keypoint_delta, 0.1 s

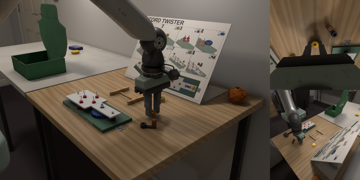R 51 361 703, 0 100 0, -75 1 -67, 25. Camera 383, -1 38 93, 100 2 0

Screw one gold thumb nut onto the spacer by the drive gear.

R500480500480500483517500516
